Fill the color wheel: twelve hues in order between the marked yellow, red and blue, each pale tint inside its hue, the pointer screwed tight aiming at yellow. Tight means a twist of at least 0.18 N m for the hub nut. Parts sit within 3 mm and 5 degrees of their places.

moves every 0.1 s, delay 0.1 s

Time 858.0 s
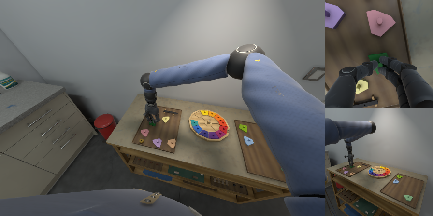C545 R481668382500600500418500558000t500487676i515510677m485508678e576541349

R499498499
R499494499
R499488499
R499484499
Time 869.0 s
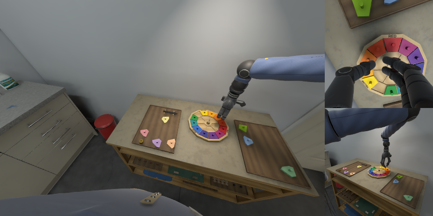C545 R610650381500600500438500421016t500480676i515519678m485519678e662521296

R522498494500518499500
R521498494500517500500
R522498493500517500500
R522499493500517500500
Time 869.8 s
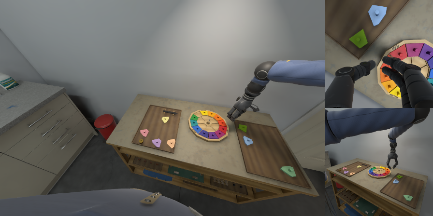C545 R630651376500600499407500464016t500480676i515519678m485519678e671525284

R522499493500517500500
R521500493500517500500
R521501493500517500500
R521502494500516499500
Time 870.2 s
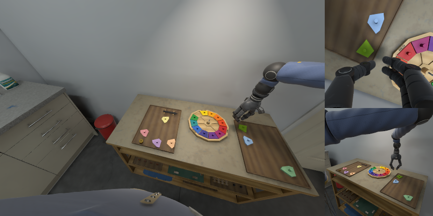C545 R640651374500600499400499490016t500480676i515519678m485519678e675527278

R521503494500516499500
R519505494500516500500e505507492
R517508494500514500500
R512513495500510499500
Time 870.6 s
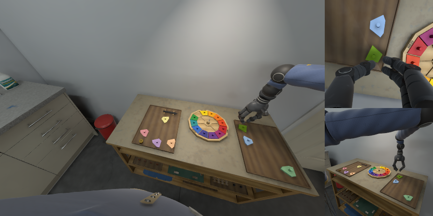C545 R650653371499600499401499515016t500480676i515519678m485519678e678529273

R507517497500507499500
R502516498
R499513499
R498509499
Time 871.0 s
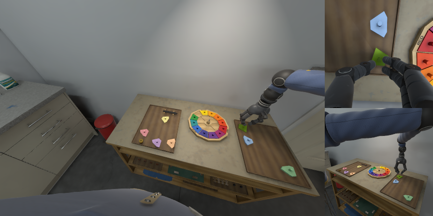C545 R654659370500600499403500526016t500480676i515519678m485519678e679533273

R499504499
R499501499
hold
hold
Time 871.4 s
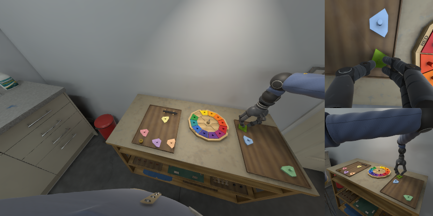C545 R654663370500600499403500526016t500480676i515519678m485519678e679535273

hold
R500501500
R501505500501501500500
R500508499
R499508499
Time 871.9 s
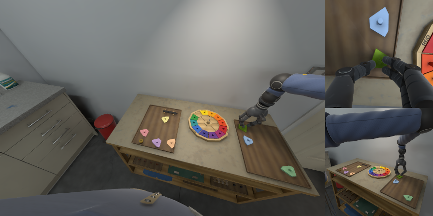C545 R654664370500600500404500526016t500480676i515519678m485519678e680536273

R498505500
R498503500
hold
R499500499
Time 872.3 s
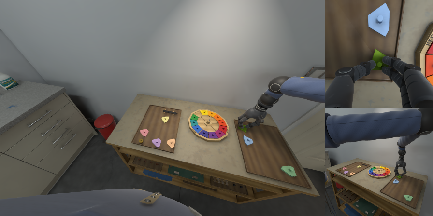C545 R654668370500600500404500527016t500480676i515519678m485519678e679538273

hold
hold
Rt500504500i500497500m500496500
Rt500505500i500496500m500495500
Rm500495500
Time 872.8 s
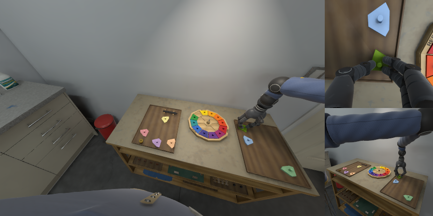C545 R654668370500600500404500527015t500480677i515518678m485519678e680538273

Rt500505500i500496500m500495500
Rt500505500i500496500m500495500
Rt500499500i500496500m500495500
Ri500496500m500494500
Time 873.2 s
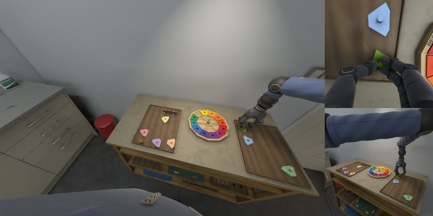C545 R654668370500600500404500527004t500486677i515513678m485512678e680538273

Ri500496500
Ri500496500
Rt500503499i500500499m500499499
Rt500506498i500498499m500497498
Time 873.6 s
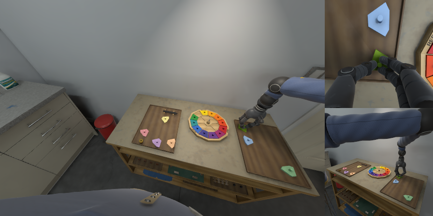C545 R654668370500600500404500527002t500484677i515510678m485507678e680538273

hold
R499496500
R498493500e499496501
R498488499
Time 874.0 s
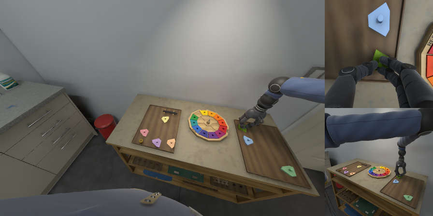C545 R654667370500600500404500527000t500486676i515510678m485507677e679537273

R499483499
R499478499
R498475500500499500500
R493474502500495500500
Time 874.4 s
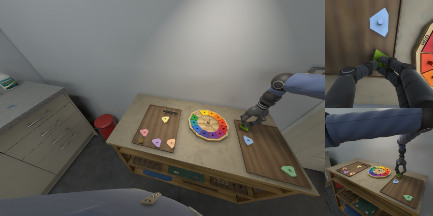C545 R654661370500600500404500527000t500487676i515510678m485507677e680534272

R488476504500490500500
R485481505500487500500e494489509
R484486506499486500500e493490511
R483490506499485500500e493493512
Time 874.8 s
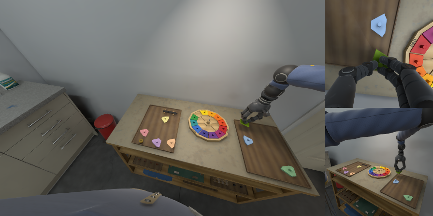C545 R650652372500600501401500514000t500487676i515510678m485507677e678529273

R482493506500484500500e493496511
R481494507500483500500e493496512
R481495507500483500500e492497513
R480495507500483500500e492496513
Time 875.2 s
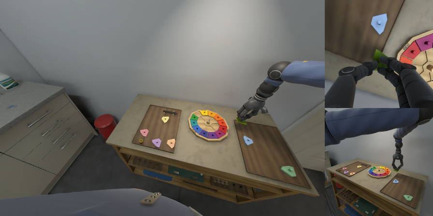C545 R642649375500600500401500487000t500487676i515510678m485507677e674526279

R480497506500483500500e492498513
R480498507500483500500e492498513
R480499507500482500500e491498514
R481498507500482500500e491498513
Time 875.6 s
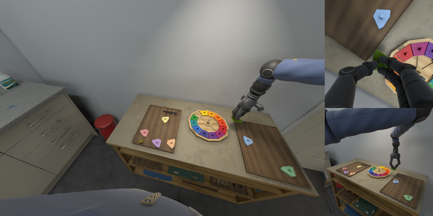C545 R635649378500600500407500464000t500487676i515510678m485507677e672524283

R481498507501483500500e491498513
R480499507501483500500
R480498507500482500500
R479498507500482500500
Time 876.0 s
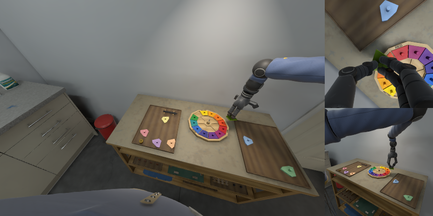C545 R627649381500600501419500441000t500487676i515510678m485507677e668522288

R480498508500483500500
R480498507500483500500
R481498507500483500500
R481498507501482500500e488495513
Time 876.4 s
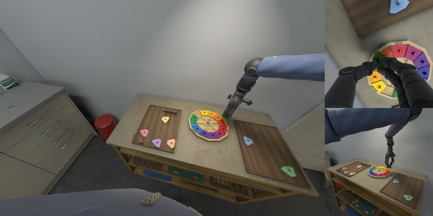C545 R618649385500600500441500419000t500487676i515510678m485507677e662520295

R480497507501482500500
R480497507500483500500
R479498507500483500500
R480498507500482500500
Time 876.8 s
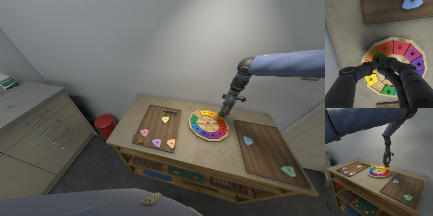C545 R611648388500600500461500408000t500487676i515510678m485507677e658517300

R480498507500482500500
R480498507500483500500
R480499507500483500500
R480499508501482500500e485496513
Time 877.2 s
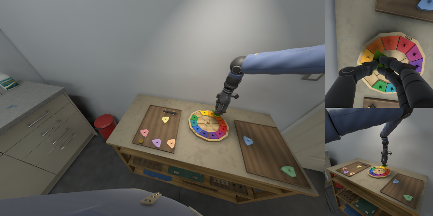C545 R602648391500600500487500401000t500487676i515510678m485507677e652516305

R480499508501482500500
R480498507500483500500
R480498507500483500500
R480499507500483500500
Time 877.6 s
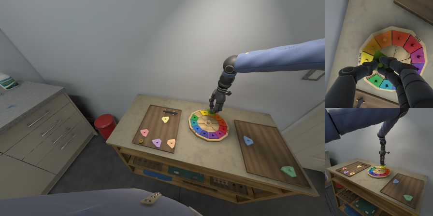C545 R594648394500600500514500401000t500487676i515510678m485506677e645513311

R479499507500483500500
R480500506501483500500
R481501506501483500500
R482502506500483500500
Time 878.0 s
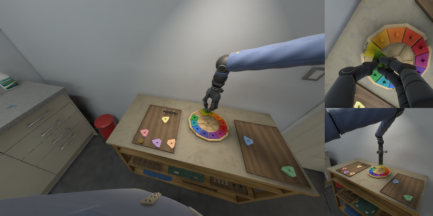C545 R585649398500600500543500410000t500487676i515510678m485506677e637511317

R482502507500483500500e482499513
R483505507500484500500
R483508506501485500500e490512512
R487514504501489500500e499524510
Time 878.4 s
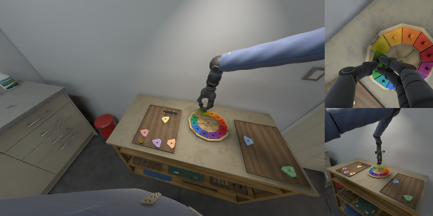C545 R578651401500600500564500423000t500487676i515510678m485506677e631512322

R492518502500493500500e499525509
R496518501e498519507
R497513500e498513505
R498508499501500500500
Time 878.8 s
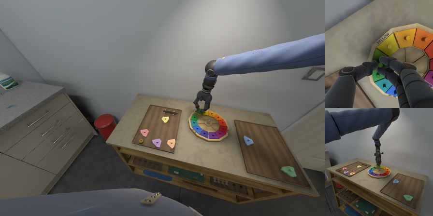C545 R575659402500600500571500429000t500487676i515510678m485506677e630519324

R499505499
hold
hold
hold
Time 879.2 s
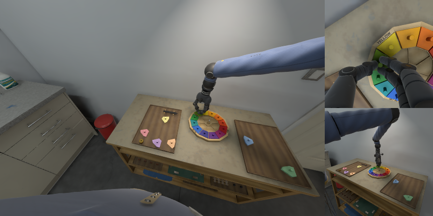C545 R575661402500600500571500429000t500487676i515510678m485506677e631520324

R498499499
R497500500500501500500
R497501500
R498501500500501500500
R499502500
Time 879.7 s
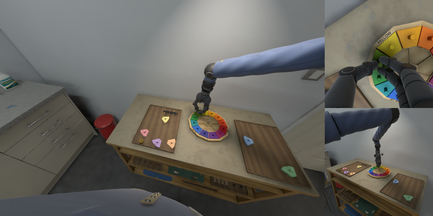C545 R575662402500600500570500429000t500487676i515510678m485506677e631521325

R498503499
R498503499
R499502499
R499502499
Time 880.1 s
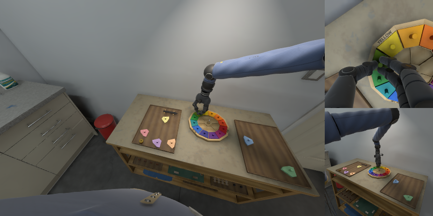C545 R574663402500600500570501428000t500487676i515510678m485506677e630522325

R499502499
R498502500
hold
R498501499m500498500
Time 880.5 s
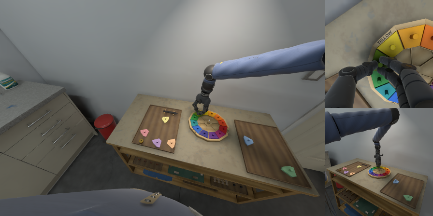C545 R575664403499600500570501428000t500487676i515510678m485506677e630523325

Rm500499500
Rt500502499i500498499
Rt500501500i500499500m500501500
Rt500498500i500503500m500506500
Rt500494501i500507500m500511501
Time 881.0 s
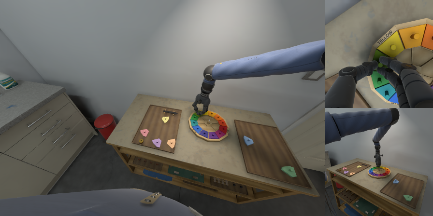C545 R574665403500600500570501428000t500487676i515510678m485506677e630523325

Rt500494501i500508500m500512501
Ri500508501m500509501
Rt500496500i500504500
hold
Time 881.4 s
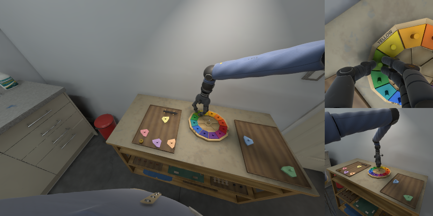C545 R574665402500600500570501428013t500481677i515518678m485517678e630523325

hold
R499497499t500500501
R499495499t500501500
R499491499
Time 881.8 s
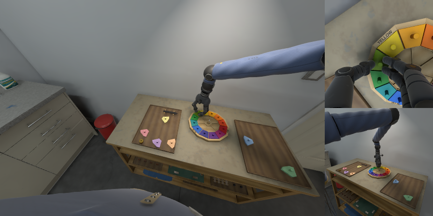C545 R575664402500600500570501428017t500479677i515519678m485519678e631523325

R499486499
R495483499500503499500
R489483497500508499500
R483487496499512500500
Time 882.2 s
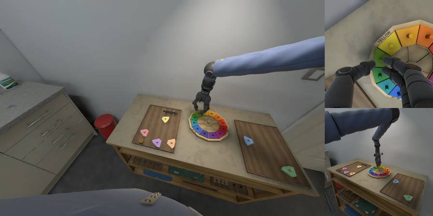C545 R573659402500600501567500426017t500480676i515519678m485519678e631520324

R479491496499515500500
R477494497500516500500
R476497496500517500500
R477498495500518500500e491506508
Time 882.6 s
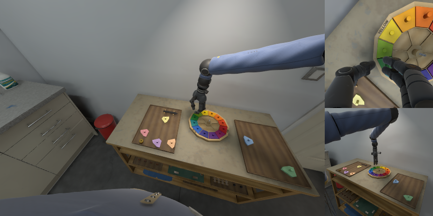C545 R563655401500600500545500411017t500480676i515519678m485519678e628521326

R477498495500518500500e490506508
R475498496500517500500
R475499495500518500500
R476499495500518500500
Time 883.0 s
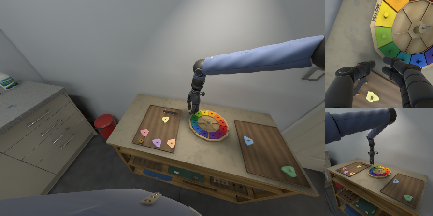C545 R555655399500600500523500403017t500480676i515519678m485519678e625523329

R475499495500518500500
R475499495500518499500
R475499495500517499500
R475500495500517500500
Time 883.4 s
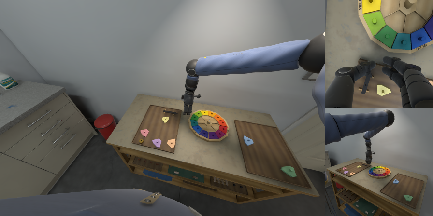C545 R544655397501600500496500400017t500480676i515519678m485519678e621526332

R475500495500518500500
R475499496500518500500
R475499496500518500500
R475500496500518500500e486508508
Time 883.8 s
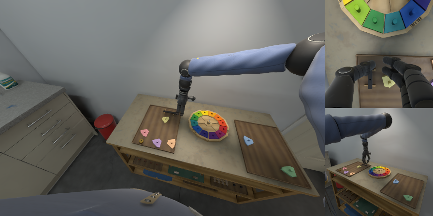C545 R534655395501600500469500405017t500480676i515519678m485519678e616530335

R475499496500517500500e483502508
R476498496500517500500e481494507
R476499495500518500500e481495507
R476499495500518500500e484503507
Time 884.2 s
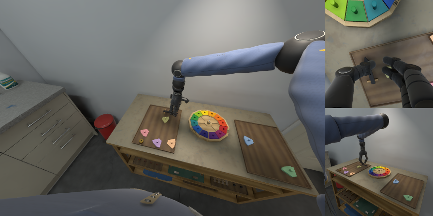C545 R524655394501600500444500417017t500480676i515519678m485519678e609530338

R475499495500517500500e486509507
R476501495500517500500e484506507
R476502496500517500500e481497507
R479503496500516500500e482496506
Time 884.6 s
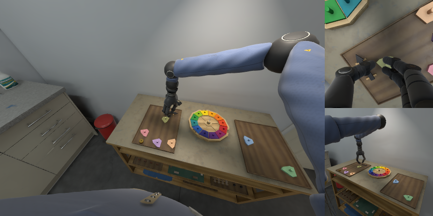C545 R514656392501600500424500435017t500480676i515519678m485519678e602531341

R481505496500514500500e486505505
R486509497500511501500e492512504
R493511499
R497510499500502500500
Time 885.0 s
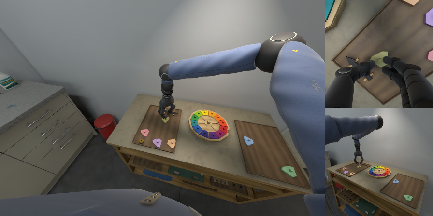C545 R507659391500600500413500450017t500480676i515519678m485519678e596532344

R498507499
R498503499
hold
hold
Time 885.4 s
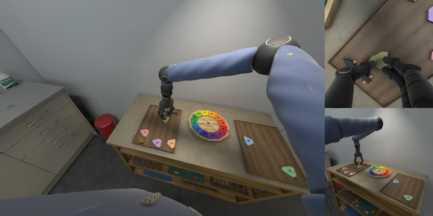C545 R507663391500600499413500451017t500480676i515519678m485519678e595534344

R499499500
hold
R499502500
R499505500500499500500
R498508501
R499509501
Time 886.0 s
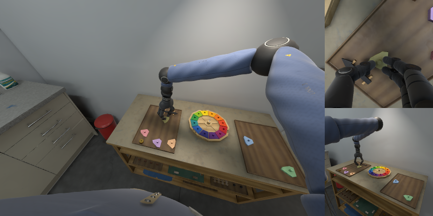C545 R507664391500600499413500450017t500480676i515519678m485519678e594535345

R499508500
R499505499
R498503499
R498502499
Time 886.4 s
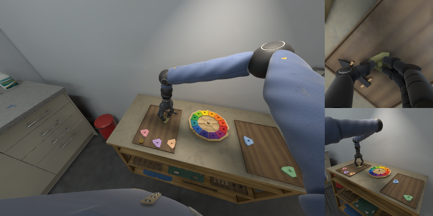C545 R506668391500600499413500450017t500480676i515519678m485519678e594538345

hold
hold
Rt500505500i500496500m500495500
hold
Ri500496500m500495500
